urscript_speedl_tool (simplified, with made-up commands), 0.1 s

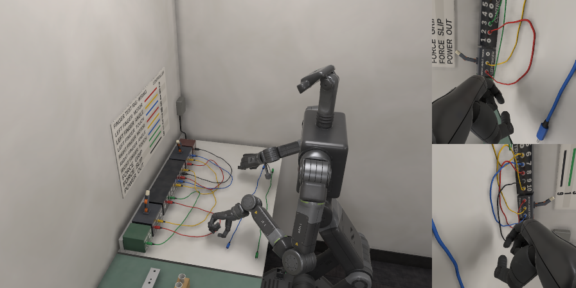R 153 1247 1771, 1 76 65, -100 2 -1, 7, tips 18 31 106, 18 63 107, 6 43 74, -10 40 66, -22 39 59. L -20 1248 1272, -40 78 -49, 80 3 -61, 7, tips 17 -31 106, 18 -63 108, 6 -43 74, -10 -40 66, -21 -39 59. Base. Camera 1296, -1 53 85, 100 1 0

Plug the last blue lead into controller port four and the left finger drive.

right: speedl(in_tool([-0.104, -0.168, 0.111, 0.35, 0.02, 0.53]), a=5)
right: rq_move(237)
right: set_thumb([0.000, 0.000, 0.000])
right: set_index([0.000, 0.000, 0.000])
right: set_middle([0.000, 0.000, 0.000])
right: set_ring([0.000, 0.000, 0.000])
right: set_little([0.000, 0.000, 0.000])
left: speedl(in_tool([0.032, 0.115, -0.016, -0.35, -0.02, -0.44]), a=5)
left: rq_move(237)
left: set_thumb([0.000, 0.000, 0.000])
left: set_index([0.000, 0.000, 0.000])
left: set_middle([0.000, 0.000, 0.000])
left: set_ring([0.000, 0.000, 0.000])
left: set_little([0.000, 0.000, 0.000])
set_base([0.000, 0.000, 0.00])
